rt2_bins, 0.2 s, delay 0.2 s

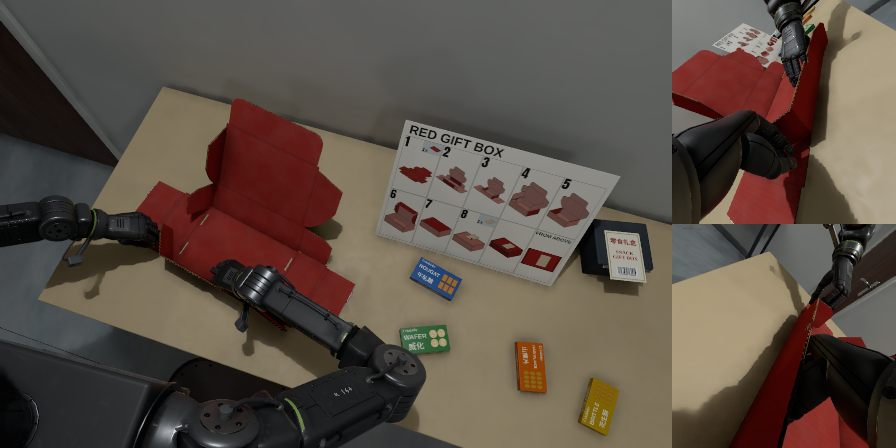R 351 -46 13, 7 0 -100, 25 97 2, 81, tips 13 -8 103, 18 89 104, 3 90 105, -10 90 102, -23 88 86. L 395 172 47, 4 -8 -100, -42 90 -9, 3, tips 13 -32 104, 18 -47 105, 4 -47 105, -11 -48 102, -23 -49 92. Base. Camera 140 -334 1027, 38 9 -92, 24 -97 0

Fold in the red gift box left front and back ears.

0 128 128 128 128 128 128 0 128 128 128 128 128 128 128 128 128 128 128 128 128 128 128 137 119 129 128 128 128 244 128 128 128 128 128 128 128 128 128 128 128 128 128 128 128 128 128 128
